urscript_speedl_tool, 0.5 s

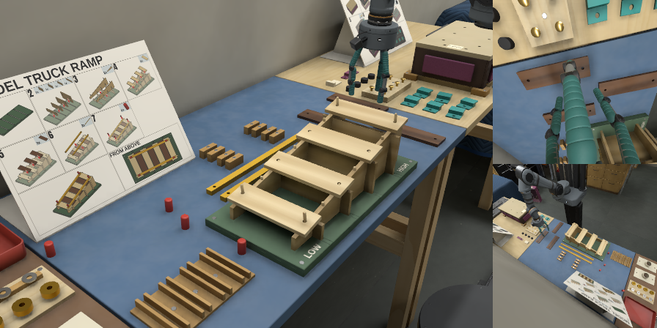R 356 531 1334, 0 100 1, 99 0 -15, 87. Base. Camera 572, 0 50 87, 100 0 0

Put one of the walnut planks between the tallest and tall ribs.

speedl(in_tool([0.006, 0.000, 0.032, 0.01, -0.02, 0.00]), a=5)
rq_move(81)
set_base([0.000, 0.000, 0.000])
